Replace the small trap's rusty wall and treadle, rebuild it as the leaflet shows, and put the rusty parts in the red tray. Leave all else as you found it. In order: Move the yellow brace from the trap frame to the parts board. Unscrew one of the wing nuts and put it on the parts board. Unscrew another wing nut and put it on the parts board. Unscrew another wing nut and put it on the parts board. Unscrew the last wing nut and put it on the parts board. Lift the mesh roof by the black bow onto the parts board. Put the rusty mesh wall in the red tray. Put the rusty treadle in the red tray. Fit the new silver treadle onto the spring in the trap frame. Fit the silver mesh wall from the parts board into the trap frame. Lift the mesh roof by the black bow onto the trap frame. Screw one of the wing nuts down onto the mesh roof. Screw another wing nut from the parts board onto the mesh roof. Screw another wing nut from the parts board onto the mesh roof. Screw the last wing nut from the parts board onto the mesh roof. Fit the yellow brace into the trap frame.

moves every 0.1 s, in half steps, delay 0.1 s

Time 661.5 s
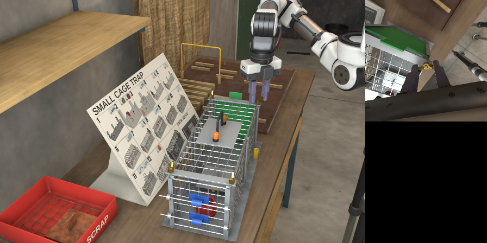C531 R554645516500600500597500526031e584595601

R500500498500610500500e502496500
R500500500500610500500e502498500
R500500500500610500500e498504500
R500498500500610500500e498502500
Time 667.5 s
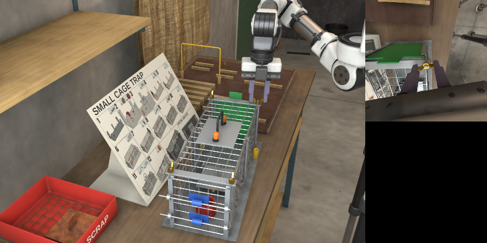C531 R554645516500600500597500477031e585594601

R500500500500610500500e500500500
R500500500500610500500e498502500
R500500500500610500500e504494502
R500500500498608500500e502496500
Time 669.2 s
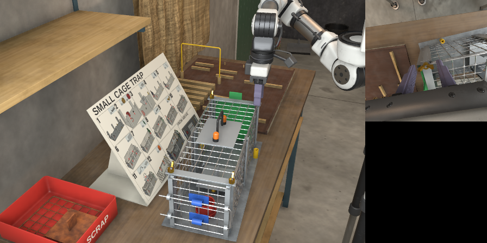C531 R554645516500600500469500405043e585593600

R500500500500448500500
R498500500500420500500
R498500502500402500500
R500502502500392500500e482534500
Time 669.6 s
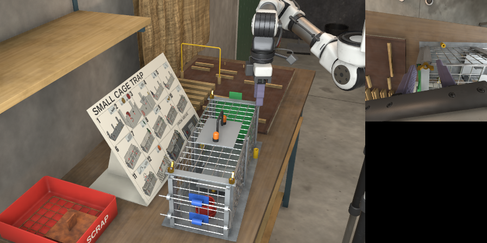C531 R554645516500600500502500400043e582599601

R500502500500390500500e492516499
R500500500500390500500e496504498
R500500500500390500500e500498498
R498500500500390502500e498502498
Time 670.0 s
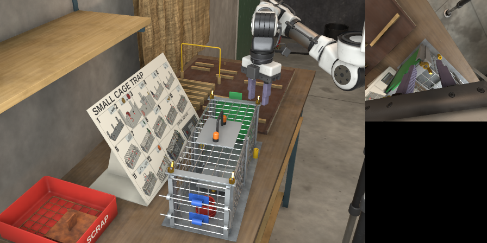C531 R554645516500600500571500430043e579604601

R500500500500390502500e500500498
R500498500500392500500e498500498
R500498500500392500500e500500498
R500500500500390500500e502498498
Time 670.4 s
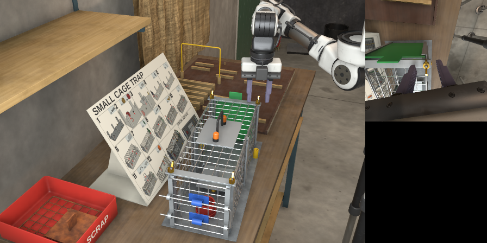C531 R554645516500600500600500499043e579604601

R500500500500390500500e498504498
R500500500500390500500e500498498
R500500500500394500500e498502498
R500500500500412500500e504492500
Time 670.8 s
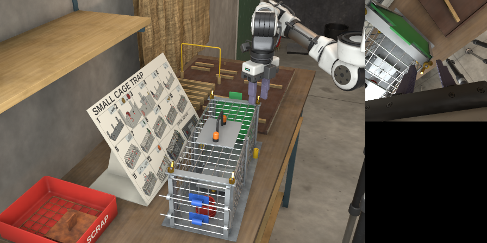C531 R554645516500600499572501570043e579604601

R500500500500436500500
R500500500500464500500
hold
hold
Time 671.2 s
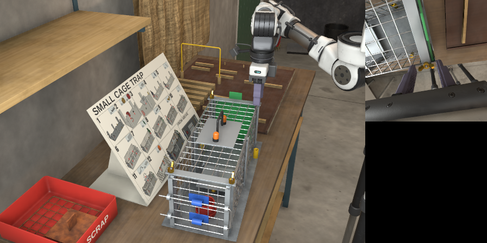C531 R554645516500600499531501595043e579605601

R500500500500502500460
R500500500500502500460
R500500500500500500460
hold
hold
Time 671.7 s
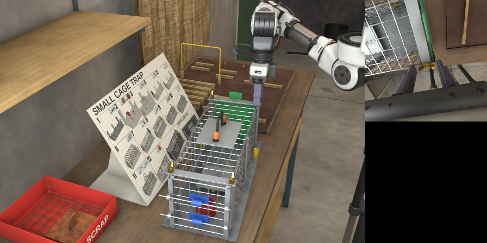C531 R554645516500600499530501595036e579605601

R500500500500500500468
hold
R500500500500516500500
R500500500500540500500e516470500
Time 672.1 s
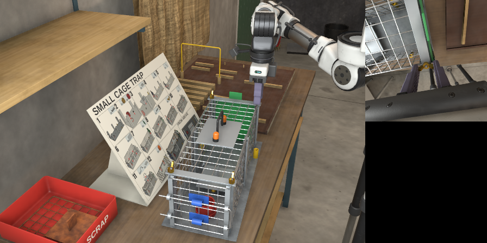C531 R554645516500600500531500595031e579605601

R500502500500570500500
R500502500500594500500
R500502500500608500500e524458497
R500502500500614500500e512478499
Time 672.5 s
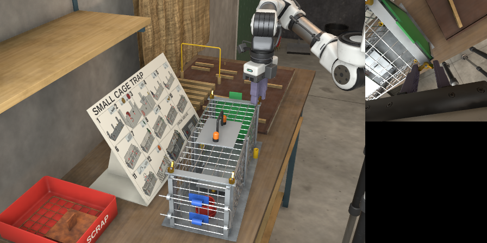C531 R554645516500600500575500566031e583597601

R500502500500614500500e502498500
R500502500500614500500e500502500
R500502500500612500500e500502500
R500502500500610500500e498504500
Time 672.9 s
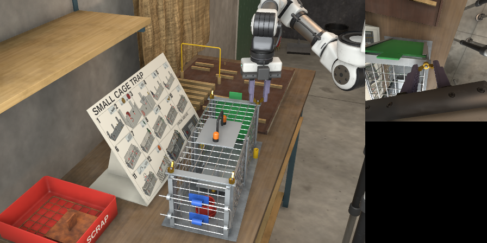C531 R554645516500600500600500491031e585594601

R500502500500602500500e498502500
R500502500500592500500e498504500
R500502500500582500500e502498500
R500502500500572500500e496508500
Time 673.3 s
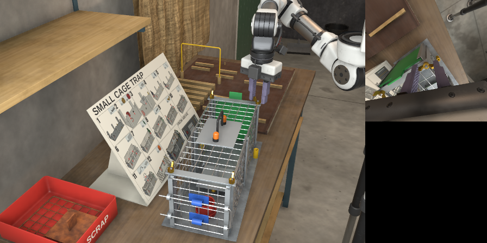C531 R554645516500600500571500430031e584594601

R500502500500562500500
R500502500500554500500e506488499
R500502500500548500500e504492500
R500502500500540500500e494512501
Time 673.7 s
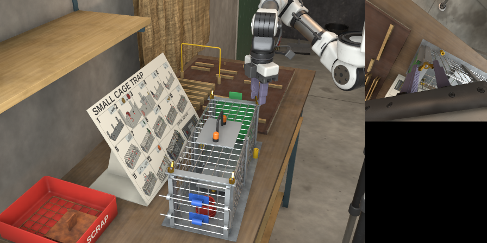C531 R554645516500600500535500406031e585593601

R500502500500534500500e492514501
R500502500500528500500
R500502500500524500500
R500502500500522500500
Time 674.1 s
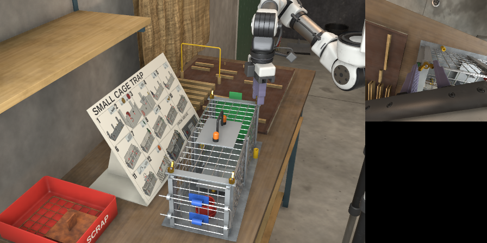C531 R554645516500600500513500401031e584595601

R500504500500518500500
R498504500500516500500e496508502
R498504500500514500500e490520503
R500504500500514500500e488522503
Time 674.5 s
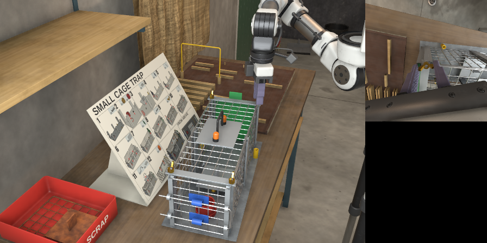C531 R554645516500600500501500400031e585593601

R500504498500512500500
R500504498500508500500
R500504500500506500500
hold
